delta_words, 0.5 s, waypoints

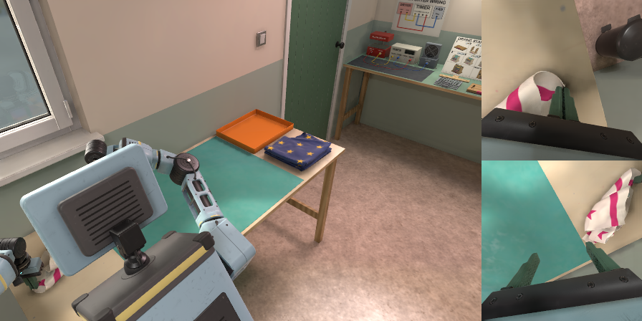R -530 838 956, -10 99 9, -88 -5 -48, 90. L -786 1074 727, 0 100 0, -98 0 -21, 2. Base. Camera 1091, -1 58 81, 100 2 0

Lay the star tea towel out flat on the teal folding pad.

R right 0 L right 30 up 181 away 63 tipaway 7 cw 17 tipleft 10 open 2 B500500500
